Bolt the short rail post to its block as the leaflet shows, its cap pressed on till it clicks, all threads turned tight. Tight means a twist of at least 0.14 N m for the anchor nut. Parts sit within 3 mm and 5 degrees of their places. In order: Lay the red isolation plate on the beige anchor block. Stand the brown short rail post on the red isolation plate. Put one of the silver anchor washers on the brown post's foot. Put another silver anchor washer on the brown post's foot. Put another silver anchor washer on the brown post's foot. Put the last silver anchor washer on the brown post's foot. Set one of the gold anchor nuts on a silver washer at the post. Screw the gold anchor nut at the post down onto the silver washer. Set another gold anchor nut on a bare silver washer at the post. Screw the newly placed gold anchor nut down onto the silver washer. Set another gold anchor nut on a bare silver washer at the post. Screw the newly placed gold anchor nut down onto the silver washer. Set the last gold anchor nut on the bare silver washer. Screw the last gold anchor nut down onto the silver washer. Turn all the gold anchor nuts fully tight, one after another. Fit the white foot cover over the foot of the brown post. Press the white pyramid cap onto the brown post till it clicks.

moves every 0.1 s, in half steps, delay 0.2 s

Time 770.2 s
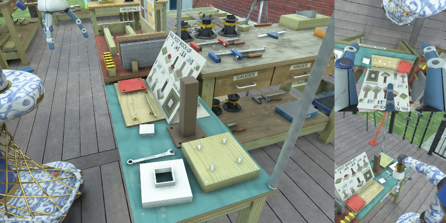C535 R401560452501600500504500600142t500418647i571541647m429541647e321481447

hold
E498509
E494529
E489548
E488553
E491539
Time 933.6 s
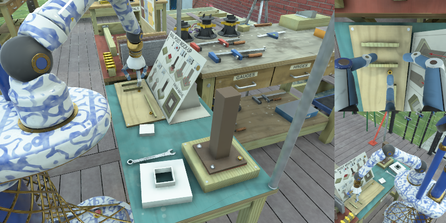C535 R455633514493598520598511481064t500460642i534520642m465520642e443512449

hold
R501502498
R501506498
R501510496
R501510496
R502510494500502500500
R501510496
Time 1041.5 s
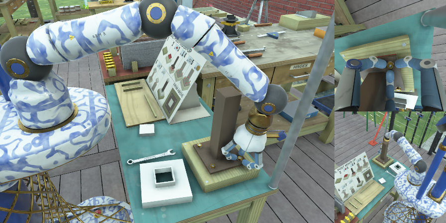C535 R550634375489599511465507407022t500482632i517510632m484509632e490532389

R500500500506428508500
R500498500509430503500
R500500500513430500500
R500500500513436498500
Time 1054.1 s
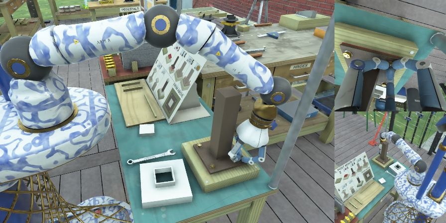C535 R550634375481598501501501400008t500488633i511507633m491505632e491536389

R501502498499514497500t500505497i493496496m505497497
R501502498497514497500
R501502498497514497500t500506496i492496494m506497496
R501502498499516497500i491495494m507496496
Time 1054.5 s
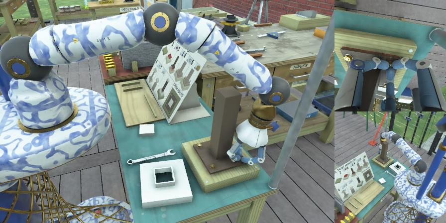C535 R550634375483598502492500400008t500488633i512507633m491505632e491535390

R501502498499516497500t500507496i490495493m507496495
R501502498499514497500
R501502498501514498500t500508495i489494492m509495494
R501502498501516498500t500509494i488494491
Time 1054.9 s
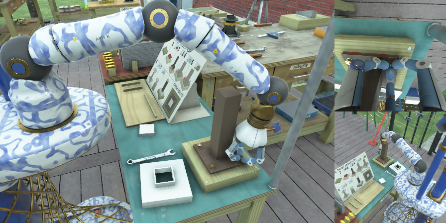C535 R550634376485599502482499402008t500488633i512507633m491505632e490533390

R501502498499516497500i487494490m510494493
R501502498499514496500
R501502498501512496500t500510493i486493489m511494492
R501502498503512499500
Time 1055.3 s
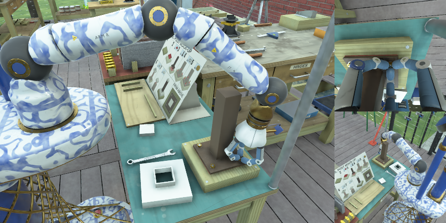C535 R550634376487599504472500404008t500488633i512507633m491506632e490532391

R501502498503510499500t500511492i484493488m512493491
R501502498503510497500
R501502498503512497500t500512491i483492486m514492490
R501502498505512497500
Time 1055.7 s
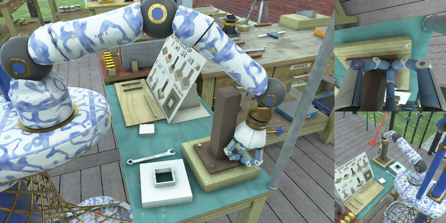C535 R550634376489599507465502406008t500488633i512507633m491505632e490531390

R501502498507512498500t500513490i482491485m515492489
R501502498509512499500
R501502498509512499500t500515489i480491484m516491488
R501502498509512499500
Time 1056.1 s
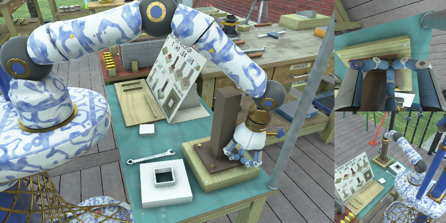C535 R550634376491599512458507410008t500488633i512507633m491505632e489529388

R501502498509510497500t500515487i479490482m517491486
R500500500497496501500t500516487m518490485
Ri479489481m519490484
hold
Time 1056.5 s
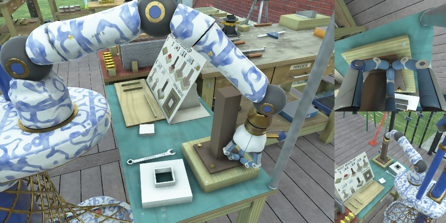C535 R551634376494598518453513413008t500488633i511507633m491505632e489529385

Rt500516486i478488480m520489483
Rt500517485i478488479m521489482
Rt500510492i486493489m512493491
Rt500501499i498499499m502499499
Rt500499500i501500500m499500500
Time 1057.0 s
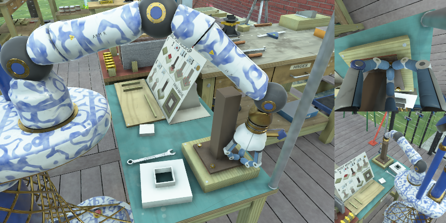C535 R551634376492599515456509411008t500489633i511508633m491506633e489529387

Rt500498500i501501500m498501500
Rt500497500i502502500
Rt500497500i503502500m497502500
Rt500495500i505502500m495503500
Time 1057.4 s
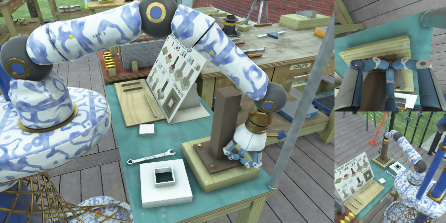C535 R551634376492599515455509411010t500487633i512508633m490506632e489529387

Ri503501500
Ri501500500
hold
R500500500498500499500
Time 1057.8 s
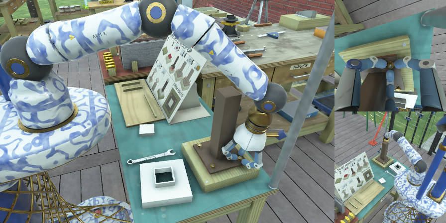C535 R550634376492599515455509411020t500482633i516510633m485508632e489529387

R500500500492500499500
R500502500489486503500
R500502500489458507500
R500500500493434508500
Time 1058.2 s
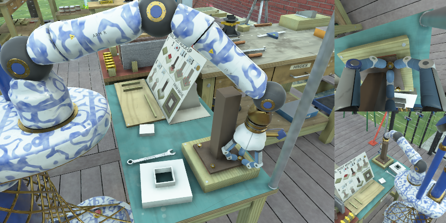C535 R551634376492599511456506410020t500482633i515509633m485509633e489529388

R500500500499426508500
R500498500506426508500
R500500500510428508500
R500498500511428504500
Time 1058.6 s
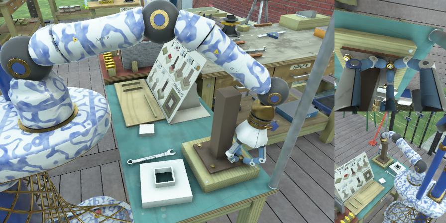C535 R550634375483599502501502400020t500482633i515509633m485509633e490534389

R499500502513428504500
R499500502511442506500
R500500500507470504500
hold
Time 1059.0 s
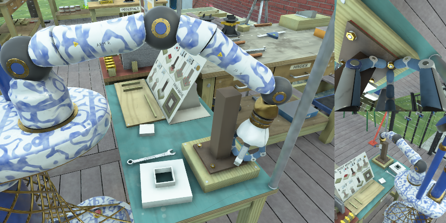C535 R550634375479598500550511414020t500482633i515509633m485509633e491536387

R500500500500500500500
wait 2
Rt500506500i496497500m504497500
R501500498498498499500
Rt500505500i496497500m504498500
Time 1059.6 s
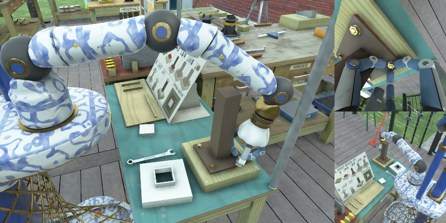C535 R550634375478597500557513419020t500482633i515509632m485509633e491538386

R500500500t500505500i500500499m505498500
Rt500500499m505498500
Rm504497500
Rt500504498i495497498m504497497
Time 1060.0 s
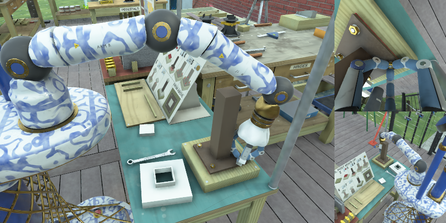C535 R550634375478598499557512419009t500488633i513507633m490506633e491538386

Rt500505498i495497497m504498496
hold
Ri495497497
Ri495496497m504498497
Ri494496496
Rt500505497m505497496
Ri493495495m506497496
Rt500506496i492494494m507496495
hold
Rt500507496i490494493m508496494
hold
Rt500508495i489493492m509495493
hold
Rt500509494i488492490m511494492
hold
Rt500510493i486491489m512494491
hold
Rt500511492i485490488m513493490
hold
Rt500512491i484490486m514492488
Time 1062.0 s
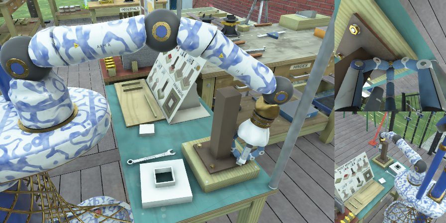C535 R550634375478598499557512419008t500489632i512508632m491505632e491538386

hold
Rt500513491i482489485m515492488
Rt500514490i482489484m516492487
hold
R500502500500502500500t500514489i481488482m517491485
R501502498498512499500
R501502498497522497500t500515488i480487481m518490484
R501502498495528496500t500516488i479487480m519490484
R500502500494528498500
R500500500502490501500t500517486i477487478m519489482
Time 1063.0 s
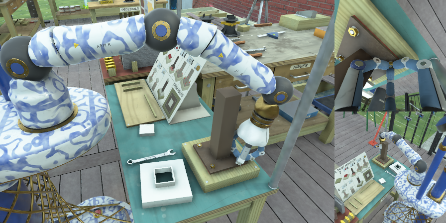C535 R550634375479598499551511415008t500489632i512508632m492505632e491537387

Ri476487477m520488481
hold
hold
hold
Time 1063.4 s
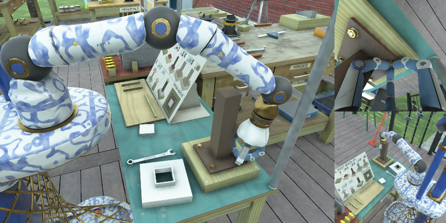C535 R550634375479598500551511415008t500489633i512508633m491505633e491536387

R501502498497510501500
R501504498496520501500
R501504498494524498500
R501504498494526498500
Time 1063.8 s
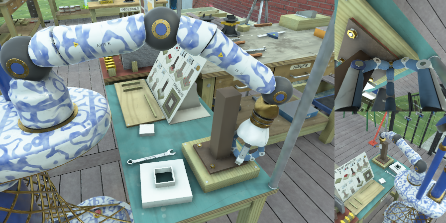C535 R550634375479598499547510413008t500489633i512508633m492505633e491537387

R503504499496526501500
R503504499496524501500
R503504497496516501500
hold
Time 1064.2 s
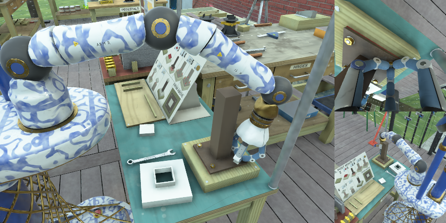C535 R550634375479598500532507406008t500489633i513507633m492506633e491537387

hold
R500500500500500500500
hold
Ri476487476m520489482
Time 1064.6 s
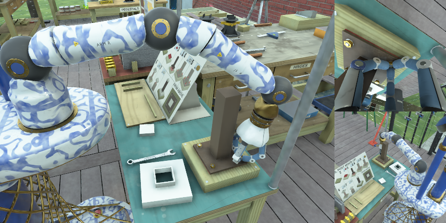C535 R550634375479598500528506404008t500489633i513507633m492506633e491537388

hold
Rt500515488i478489480m517490485
R503502499t500507496i490495493m508495495
R503504497500504500500t500499500i500500501m499500500
Ri501501500m499501500
Rt500498500i502502500m498501500
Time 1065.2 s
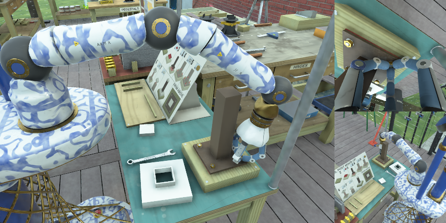C535 R550634375479598500529506404008t500489633i513507633m492506633e491537388

Rt500498500i503502500m498502500
Rt500495500i504502500m495503500
Rt500494500i504502500m494503500
hold
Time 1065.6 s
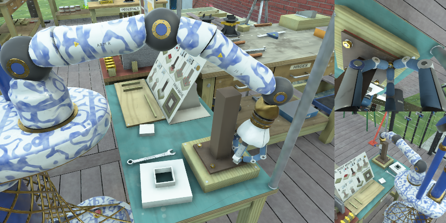C535 R551634375479598500527506404012t500486633i514508633m490506633e491538387

Rt500499500i504502501
Ri503502501
R500494500i503502501
R500484500
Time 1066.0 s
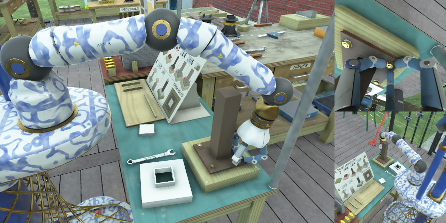C535 R551634375479598500527506404022t500481633i517510632m484509633e491538387

R502474501i500500501
R506466502500498500500i497498500
R513454511501490498500
R520442521501482498500
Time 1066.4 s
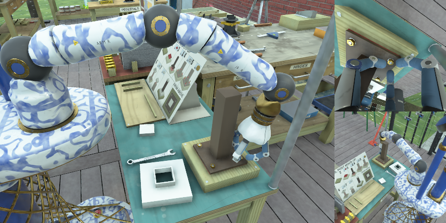C535 R551630375479598500527506404023t500482633i519511633m484509633e491536388

R522424528503472499500
R524406529507464498500
R520392521509458497500
R516388514509456497500
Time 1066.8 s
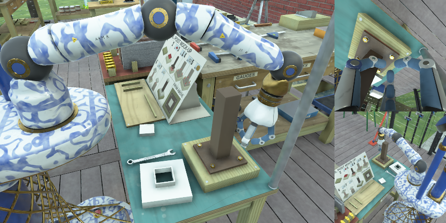C535 R555616380481598498542507410021t500482633i516509633m484509633e490532389

R510386508509454497500
R503386503510452495500
R487390496513446494500
R468398487513440492500
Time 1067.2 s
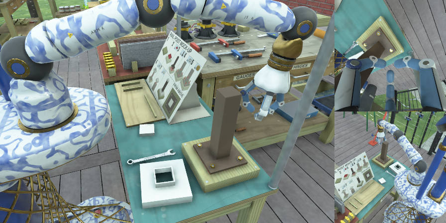C535 R558593382484599499569510429021t500482633i516509633m484509633e488524388

R441420476511432491500
R416444466512426489500
R400470458513422487500
R395492455511422487500
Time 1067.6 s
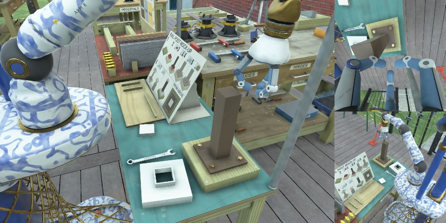C535 R550574379491600502594509468021t500482633i516509633m484509633e477504386

R401520457506422487500
R411546458504422487500
R435574466502430488500
R461596477500436487500
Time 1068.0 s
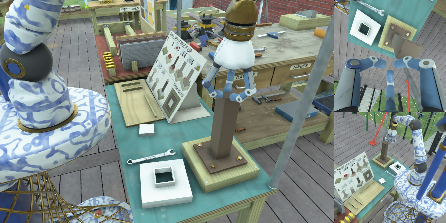C535 R527576369501600505595497532021t500482633i516509633m484509633e453481378

R482608484499444489500
R492610487497448491500
R501612492495450490500
R507612498496452488500
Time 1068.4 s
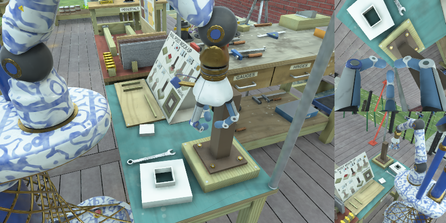C535 R522595365506600506576491565021t500482633i516509633m484509633e454482374

R515608505495454490500
R522602509494458492500
R525588515494464494500
R523568514495474496500
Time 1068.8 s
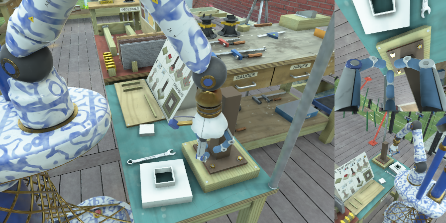C535 R524618365511599506548490587021t500482633i516509633m484509633e464491368

R515546511497484497500
R508534507499492497500
R504522501
R500514500
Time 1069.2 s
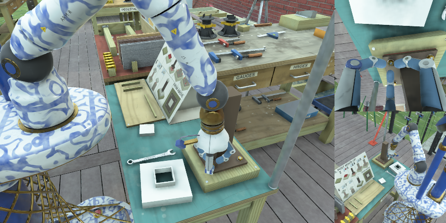C535 R528632367512599505532492594021t500482633i516509633m484509633e474502367

R500506500
hold
R500500500
hold
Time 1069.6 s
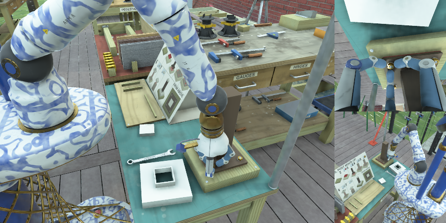C535 R528634367513599505532492594021t500482633i516509633m484509633e476504366

hold
R500500500505488504500t500504500i496498500m504497499
R501500498509480505500t500505500m505497499
R499500496507484504500i496498500
R500498500504494501500t500504500i496498500m504498500
Rt500504500i495497500m500500501
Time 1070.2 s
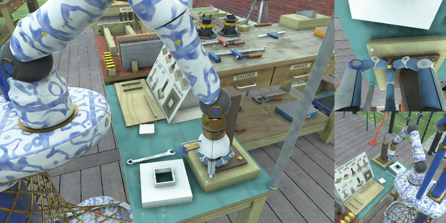C535 R528635367510599509524489597013t500486633i513507633m488507632e475506363

R500500500t500505500i500500499m499500500
Rt500503497i495497496m505497496
Rm506497496
Rt500503497i493496496m507496496
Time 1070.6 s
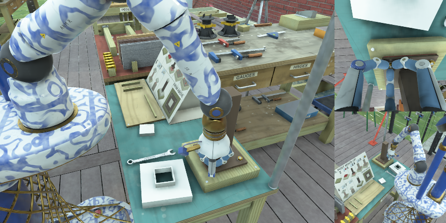C535 R528634367509599510522488597010t500489633i512507633m488507633e475506361

Rm508497496
Rt500505497i492497495m508497496
Ri491496495m509496495
Rt500506496i490496494
Ri489495493m510496494
Rt500507495m511495493
Ri488495492m512495492
hold
Rt500509494i486494490m513494491
hold
Ri485493489m515494490
Rt500510493m515493489
Ri484492488m516493489
Rt500511492i483492487m517492488
hold
Rt500512492i482492486m518492487
Rt500512491i481491485m519492486
Rt500513490i480491484m519491485
hold
Ri479490483m520490484
R500502500500502500500t500514489i479490482m521490483
R500502500502512501500i478489481m522490482
R500500500504522501500
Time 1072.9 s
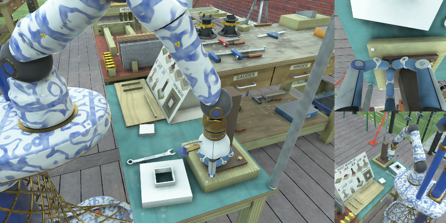C535 R528634367509599510522488597009t500489633i512506633m489506633e475506361

R500500500504528501500t500515488i477489480m523489481
R500502500504528501500t500516487i476489478m523488479
R500502500503528503500i474489477
R500502500503528503500
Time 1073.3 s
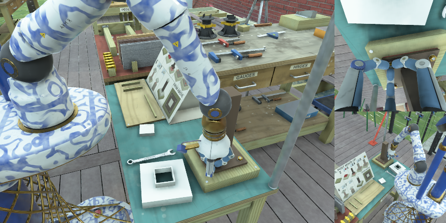C535 R528634367510599511537486592009t500489633i513506633m490507633e475506361

R500502500503528503500t500517486m523486477
R500502500503530503500
R500502500503528503500
R502502501501528503500t500516487i472491476
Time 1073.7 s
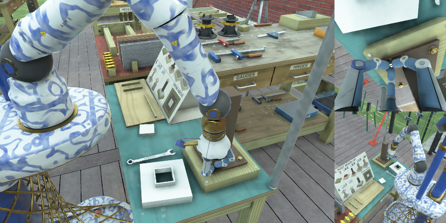C535 R528634367511599511554485582009t500489633i513505634m491508633e475505362

R502502501501528503500
R502502501501528503500i472493475m521483477
R502502501502528501500
R502502501503528499500i471494475m520482478
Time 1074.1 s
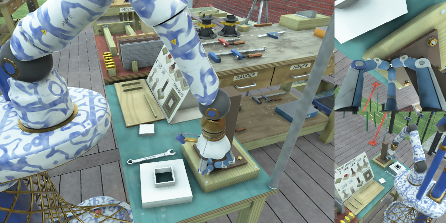C535 R528634367511599511570485569009t500490632i514503634m492509633e476505364

R502500501504528499500
R502500501504526499500
R502500501503518499500
Ri471495476m518481478
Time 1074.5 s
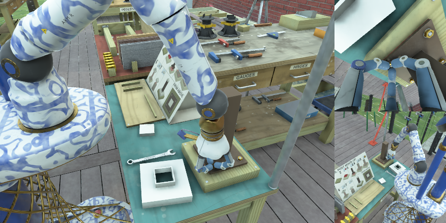C535 R528634367513599511583483553008t500490632i513503633m493509633e475505366

hold
R500500500
hold
hold
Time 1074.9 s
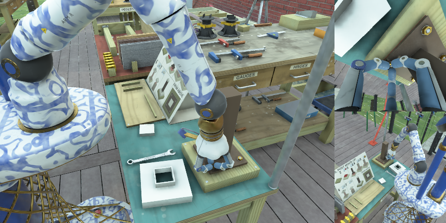C535 R528634367514598511585482549008t500490632i513504633m492509633e475504366

Rt501515488i471495476m518480477
hold
Ri473493476m518481477
Rt500507495i486495491m510491491
Rt500499500i500499500m501500500
Ri501500500m499501500
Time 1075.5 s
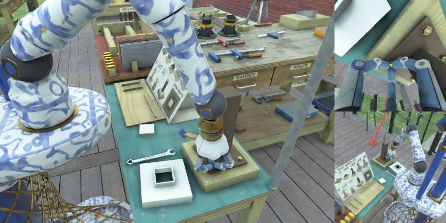C535 R528634367514598511585482549008t500490632i512506633m492509633e475504366

Rt500498500i502501500m498501500
Rt500497500i503501500m497502500
Rt500496500i504502500m497502500
Rt500495500i504503500m495501500
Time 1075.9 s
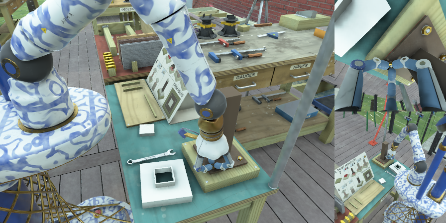C535 R528634367514598511585482549011t500487632i513507633m491510633e475504366

Rt500496500i502502500m495500500
Rm496499500
Rm498499500
R500500500501500503500
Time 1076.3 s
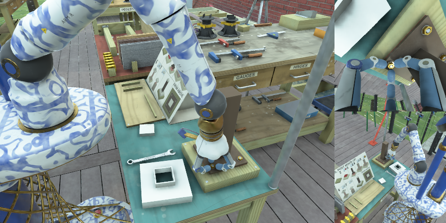C535 R528634367514598511585482549020t500483633i516509633m486511633e475504366

R503500499505498504500i499500499
R503500499503480503500
R500500500498450499500
R499500502495430496500m500499499
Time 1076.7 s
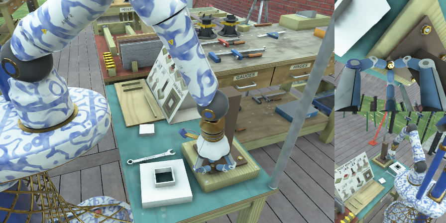C535 R528634367512598513585483550020t500482632i516509633m485510633e475505365

R500500500493424496500
R500500500496422494500
R501500503498422493500
R500500500499424491500
